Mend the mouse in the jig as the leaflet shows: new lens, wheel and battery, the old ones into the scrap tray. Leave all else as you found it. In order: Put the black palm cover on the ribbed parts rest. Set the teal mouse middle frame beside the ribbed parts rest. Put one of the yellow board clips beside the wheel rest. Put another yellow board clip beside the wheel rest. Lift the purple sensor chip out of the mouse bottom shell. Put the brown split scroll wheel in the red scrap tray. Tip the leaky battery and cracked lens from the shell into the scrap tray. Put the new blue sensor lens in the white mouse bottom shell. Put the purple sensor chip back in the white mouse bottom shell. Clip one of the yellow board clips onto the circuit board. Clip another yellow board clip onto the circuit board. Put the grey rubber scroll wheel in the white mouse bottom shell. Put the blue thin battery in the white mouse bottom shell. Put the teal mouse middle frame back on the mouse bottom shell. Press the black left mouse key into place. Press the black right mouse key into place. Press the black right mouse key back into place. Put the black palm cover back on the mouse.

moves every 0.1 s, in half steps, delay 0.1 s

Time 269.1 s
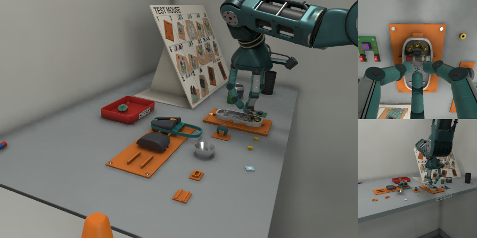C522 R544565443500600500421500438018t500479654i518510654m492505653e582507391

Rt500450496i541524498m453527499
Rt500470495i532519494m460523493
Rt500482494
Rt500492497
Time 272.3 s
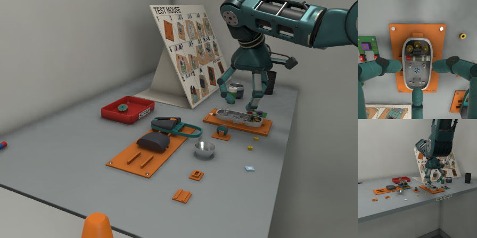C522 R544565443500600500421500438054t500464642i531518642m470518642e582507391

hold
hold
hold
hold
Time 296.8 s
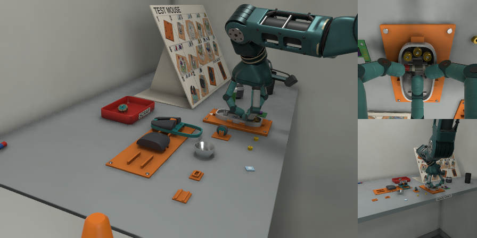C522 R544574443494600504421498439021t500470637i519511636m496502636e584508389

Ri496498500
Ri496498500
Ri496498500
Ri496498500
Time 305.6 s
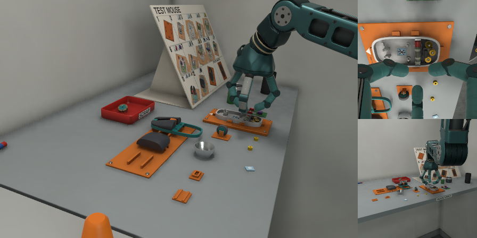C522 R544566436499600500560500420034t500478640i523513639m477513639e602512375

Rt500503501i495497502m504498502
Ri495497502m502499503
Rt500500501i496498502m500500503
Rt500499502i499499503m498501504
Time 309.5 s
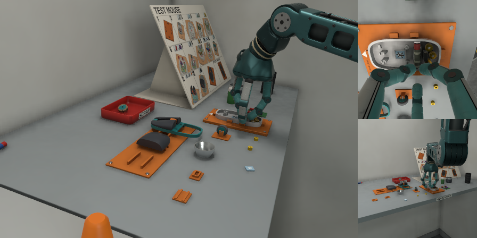C522 R545569437499600500560500420022t500488653i511506653m472516652e602512375

hold
R500502500
R498506499
R498506499
R498504499
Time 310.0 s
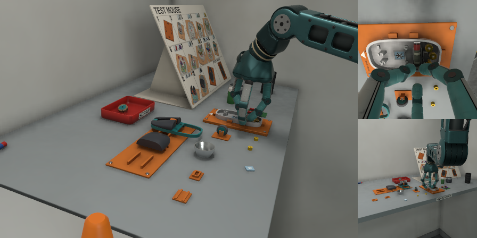C522 R545570436499600500560500420022t500488653i511506653m472516652e602512375

R500504500
R500504500
hold
hold
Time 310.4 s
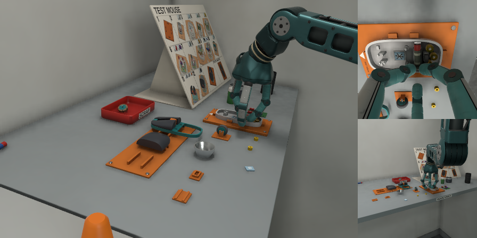C522 R545571436499600500560500420021t500488653i510506653m472516652e602512375

Ri500500499
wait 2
Rt500499500
R502502501i500500501
hold
R500500500
Ri501501501
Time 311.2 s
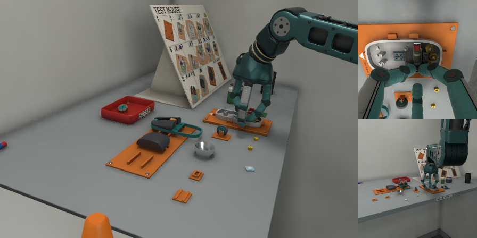C522 R545571436499600500560500420021t500488652i510506652m472516652e602512375

Ri502501501
Rt500501501i500500501
Rt500504499i498499500
Rt500504499
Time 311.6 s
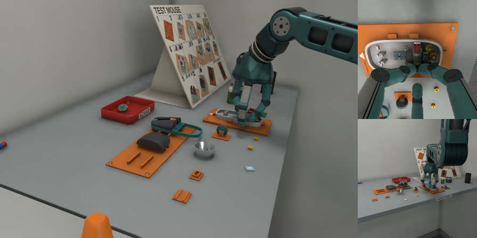C522 R545571436499600500560500420020t500488653i510506653m472516652e602512375

Rt500502500i497498500
hold
Rt500499501i497498499
Rt500498501i498499498
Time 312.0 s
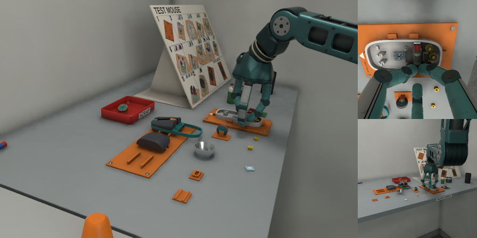C522 R545571436499600500560500420018t500491653i509505654m472516652e602512375

Rt500496501i500500499
Ri501501499
Rt500497500
Rt500499499
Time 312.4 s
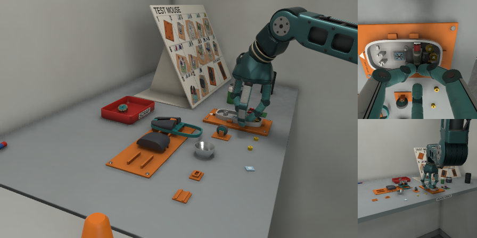C522 R545571436499600500560500420020t500488653i509505652m472516652e602512375

Rt500500499
Rt500501499i500500501
Rt500502500i499499500
Ri498499500
R500498500i498499500
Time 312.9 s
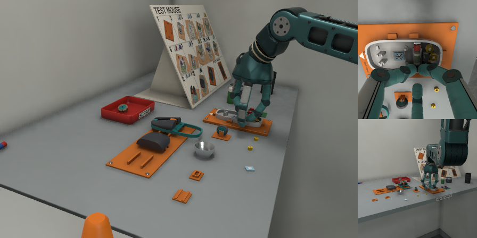C522 R545571436499600500560500420019t500489652i509505652m472516652e602512375

R500496500
Rt500500501
R499496502
R499496502i500500499
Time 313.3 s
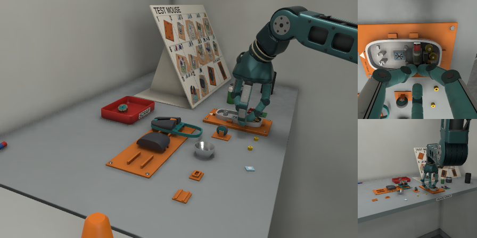C522 R545570436499600500560500420018t500490653i508505653m472516652e602512375

R500496500i501501500
R500496500t500500499
hold
R500500500
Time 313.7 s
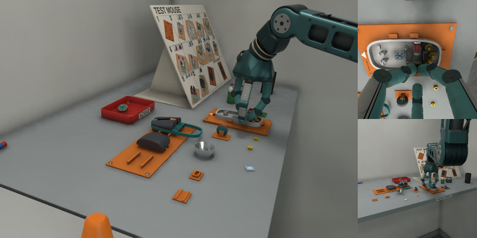C522 R545569437499600500560500420019t500490653i508505652m472516652e602512375

hold
hold
Rt500496500i503501500
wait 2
Ri502501500
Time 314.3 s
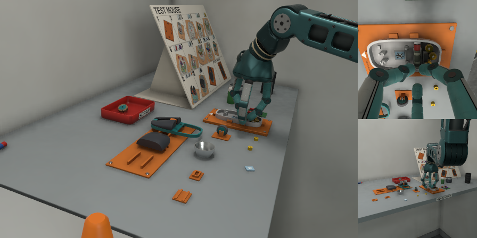C522 R545569437499600500560500420023t500486652i511506652m472516652e602512375

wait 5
R501500503
hold
R501502503
R500506500
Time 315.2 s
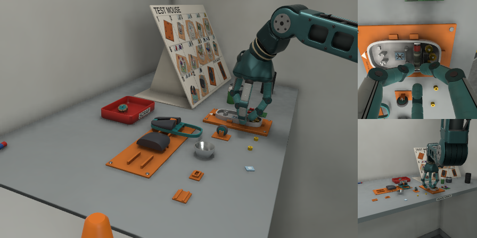C522 R545569437499600500560500420024t500486652i512507652m472516652e602512375

R500506500
R500504500
R500504500t500499501
R500504500t500499502
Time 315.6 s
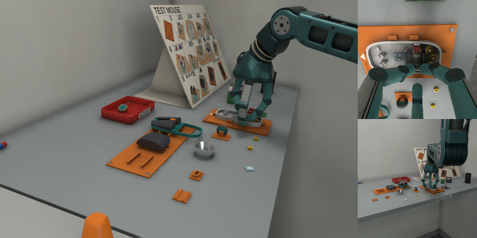C522 R545570437499600500560501420023t500487652i512507652m472516652e602512375

Rt500498502i502501501
Rt500496503i502501502
Rt500494502i503502502
Rt500493502
Rt500492501i504503502
Ri505503502
Ri506504502
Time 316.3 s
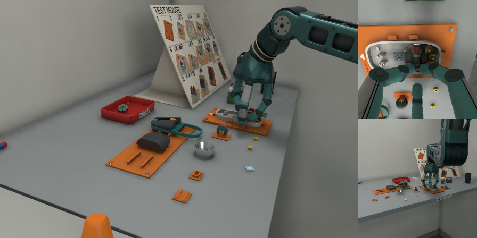C522 R545570437499600500560501420023t500486652i511506652m472516652e602512375

Rt500493502i507504502
Rt500493503
Rt500494503i507504503
Rt500497503i505503503
Rt500499502i504502502
R499506502t500499502i503502502
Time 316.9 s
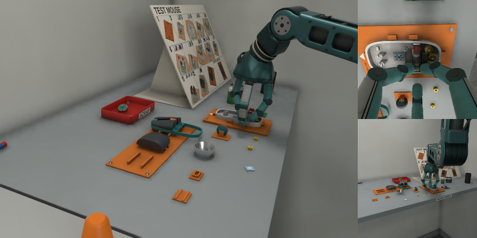C522 R545570437499600500560501420025t500486652i513507652m472516652e602512375

Rt500499502i502501502
Ri501501502
R500506500t500496501
Rt500495500
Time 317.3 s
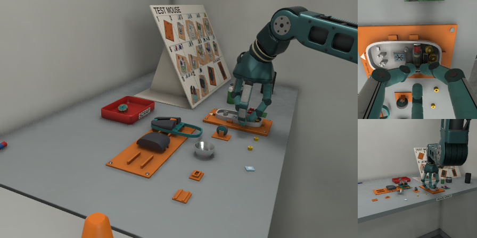C522 R545570437499600500560501420022t500488653i511507653m472516652e602512375

Rt500495499i503502501
Rt500505498i495497498
Rt500506499
hold
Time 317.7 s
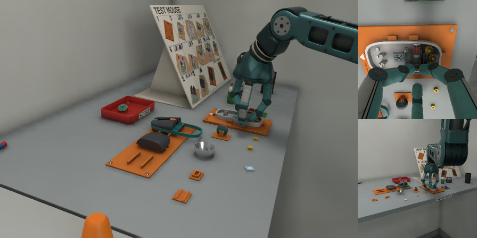C522 R545571437499600500560500420020t500489651i509505652m472516652e602512375

Rt500503500i497498499
Rt500502500i496498499
hold
Ri495497498
hold
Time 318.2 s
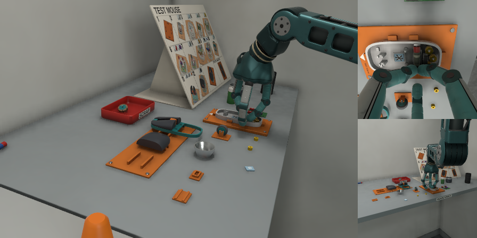C522 R545571437499600500560501420017t500491652i508505652m472516652e602512375

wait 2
R500502500
R500500500
R500498500
hold
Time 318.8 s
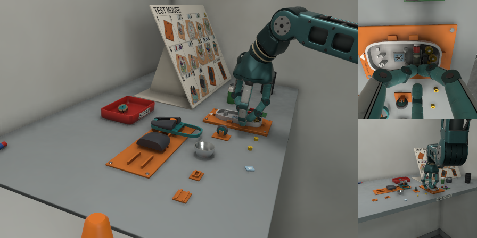C522 R545571437499600500560500420017t500491652i508504652m472516652e602512375

R500496500
R498494499
hold
hold
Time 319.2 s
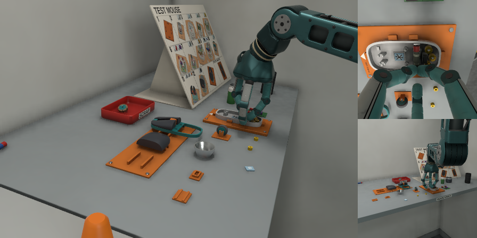C522 R545570437499600500560500420016t500491652i506504652m472516652e602512375

hold
R501494503500504500500
R501486503498508499500
R503484503499516497500
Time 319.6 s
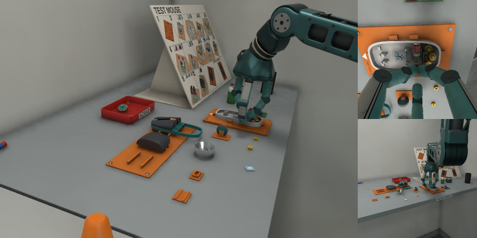C522 R545569437499600500558500419016t500491652i506504652m472516652e602512375

R503488505501522498500
R503490505501524498500
R504492508501524498500
R505494510501526498500
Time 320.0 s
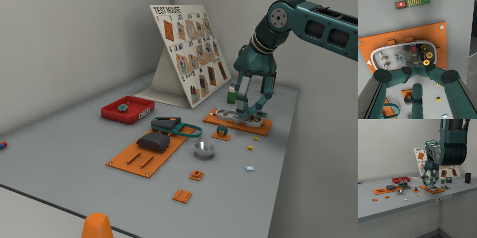C522 R546566438501600500544499410016t500491652i506504652m472516652e601512376

R505496510499526497500
R503498509499524497500
R504498508501524498500
R506498508501524498500
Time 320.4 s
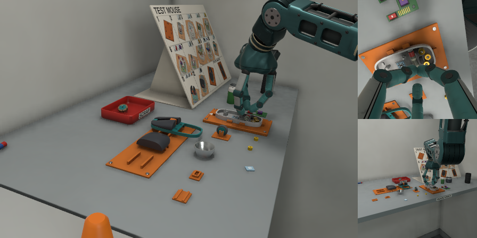C522 R547565440502600499527499404016t500491652i506504652m472516652e599512378

R504500508498524499500
R503500505498514499500
hold
hold
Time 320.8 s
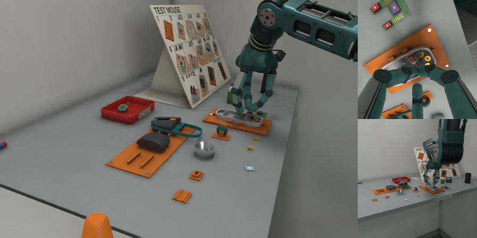C522 R548565442502600498513498401016t500491652i506504652m472516652e597512380

hold
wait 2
Re500510500
R500498500e499520502
Re497524501
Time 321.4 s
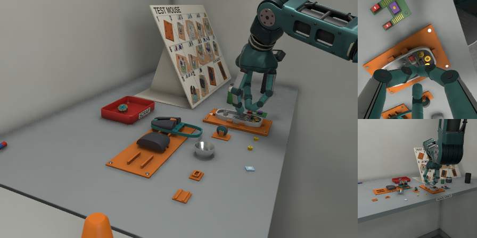C522 R548565442502600498514498401016t500491652i506504652m472516652e597512380

Re497526503
Re497528503
Re494532504
Re494536506
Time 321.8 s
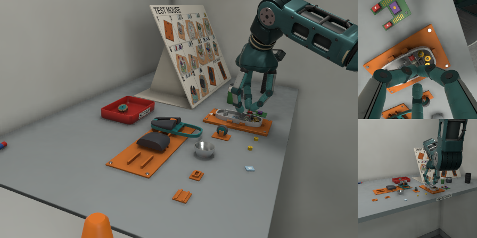C522 R548565442502600498514498401016t500491652i506504652m472516652e596518380

Re491538508
Re491538508
Re491538509
Re489538509
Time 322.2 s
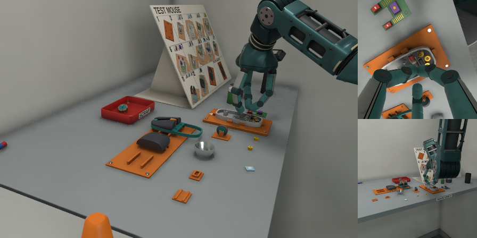C522 R548565442502600498514498401016t500491652i506504652m472516652e595526382

Re488538511
Re487538513
Re485538512
Re485536514
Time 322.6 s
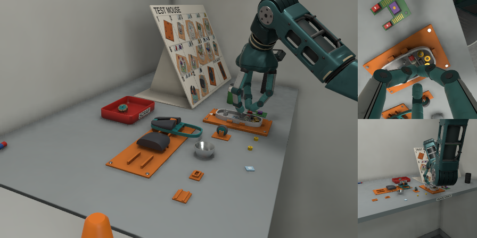C522 R548565442502600499514498401016t500491652i506504652m472516652e592535384

Re485536514
Re485532514
Re488526511
R500502500e491520509
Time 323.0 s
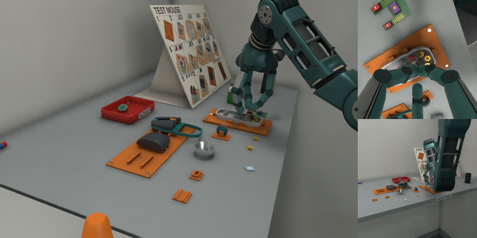C522 R548565442502600498514498401016t500491652i506504652m472516652e589542387

Re491516508
hold
hold
Re497504501
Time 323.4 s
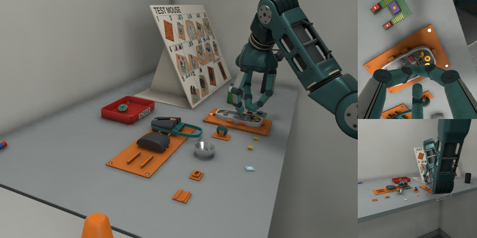C522 R548565442502600498514498401016t500491652i506504652m472516652e588546389

hold
hold
hold
Rt500499500i501500500m497502500
Rt500495499i504503500m491505501
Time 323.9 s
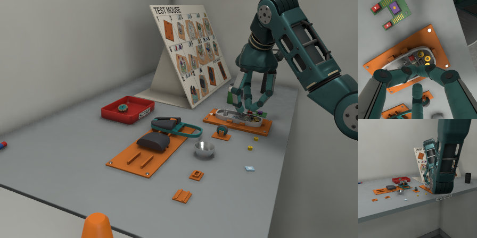C522 R548565442502600498514498401016t500491652i506504652m471516652e587546389

Rt500495499
Rt500495499i504503500m491505501
Rt500492500i504503500m492505500
Rt500491501i504503500m493504500
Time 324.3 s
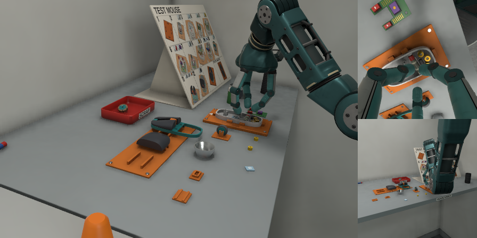C522 R548565442502600498514498401030t500486651i511506652m462522653e587546389

Rt500490501i505503499m494503499
Rt500489501i505503500
Rt500489501i506504501
Rt500488501i507504502
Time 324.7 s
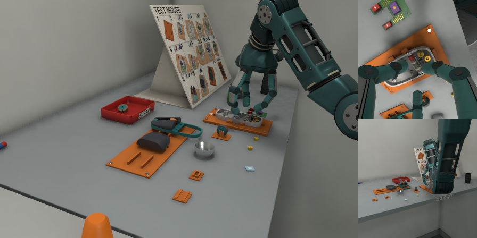C522 R548565442502600498514498401048t500472652i516509651m455526652e587546389

Rt500488501i507504502
Rt500488500i507504501
Rt500488500i507504501
R500502500t500489499i507504500
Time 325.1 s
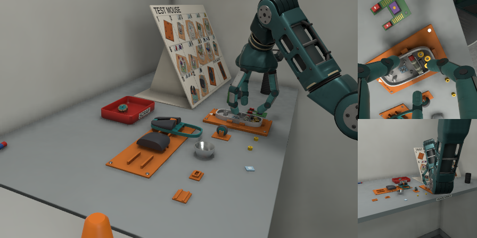C522 R548565442502600498514498401065t500458653i524514653m455526652e587546389

R500506500i507504500
R500512500t500496500i507504500
R500516500i508504500
R500516500i508504500
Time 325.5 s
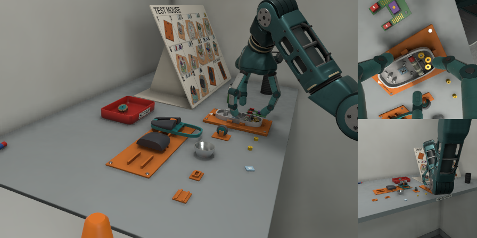C522 R548567442502600498514498401077t500448652i532519653m455526652e588546388

R500510500i508504500
Ri508504500
Ri508504499
Ri506504499
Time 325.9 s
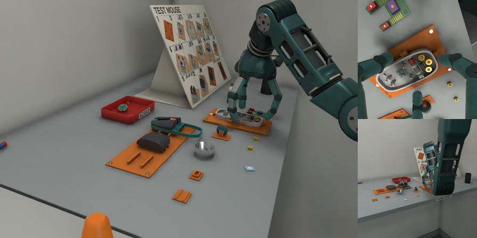C522 R548569442502600498514498401085t500448653i541524653m455526652e589547387

R501500498
R503506499
R502512501
R502512501
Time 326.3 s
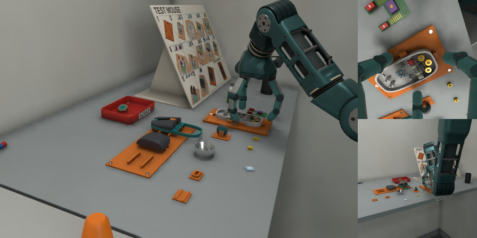C522 R548569442502600498514498401088t500448653i546527652m455526652e589547387

R500512500
R500510500
R499508497
hold
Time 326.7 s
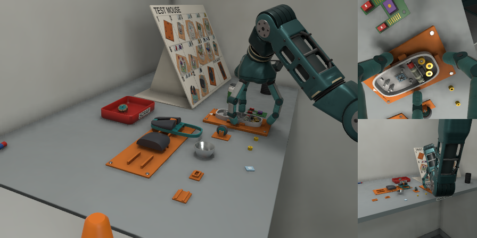C522 R548572442502600498514498401088t500448653i546527652m455526652e590547386

R500500500
hold
hold
R499500502
hold
R499500502
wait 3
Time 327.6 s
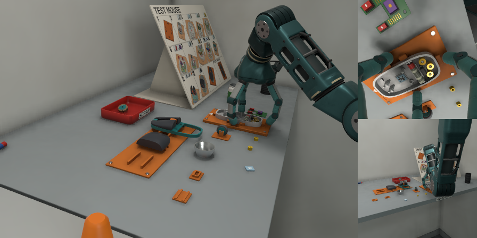C522 R548572442502600498514498401088t500448653i546527652m455526652e590547386

Rt500512500i492495500m508496500
hold
Rt500512500i492495500m507496500
Rt500508500i492496500m507496500
R500500500t500512499i492495499m507496500
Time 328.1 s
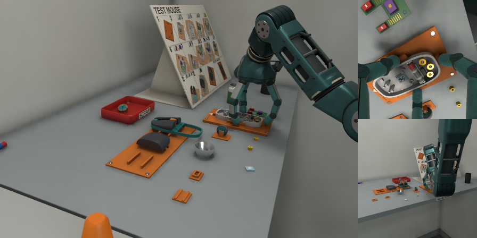C522 R548572442502600498514498401071t500459653i540523653m462522652e590547386

Rt500513498m506496500
Rt500515497m507496500
Rt500516496
Rt500516495
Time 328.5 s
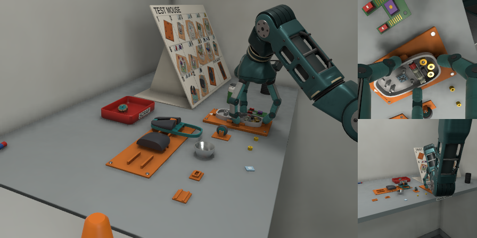C522 R548572442502600498514498401067t500462654i538522652m463521653e590547386

R499502497500500500500t500516495
Rt500516495m508495499
Rt500517495
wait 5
R499500496
R499498496
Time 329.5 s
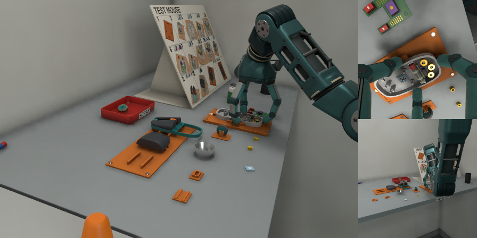C522 R548572443502600499514498401066t500463653i539522652m463522654e590547386

R499496496
R499494496
R499492496t500503499
R499490496t500503499i497498500
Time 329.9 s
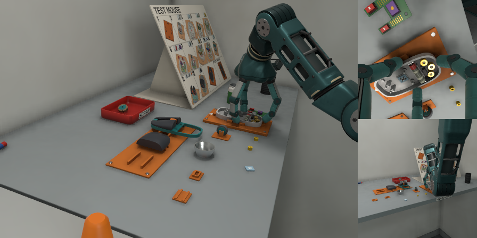C522 R548571443502600499514498401065t500464653i537521652m462522654e590547387

R499492496i498499500m506496499
R499490497t500505498i497498499m505497499
R500490500t500508498
R500490500t500509498
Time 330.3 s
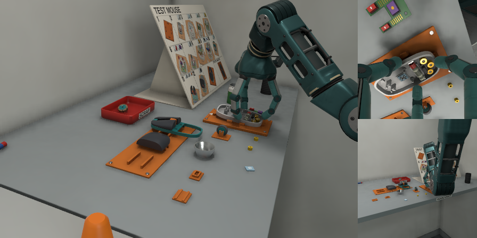C522 R548569442502600499513498401060t500463653i534520652m466519654e589547387

R500494500
hold
hold
R500502500496500499500
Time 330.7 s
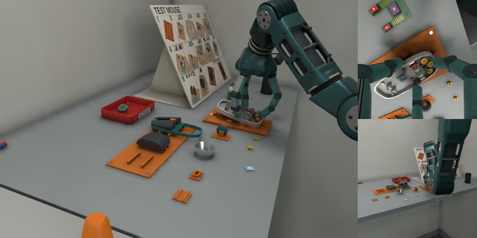C522 R548567442502600499514498401058t500466652i532519651m465520654e588547388

R499502502492500497500
R499504502489500496500
R497504501487500496500
R497504501487498496500
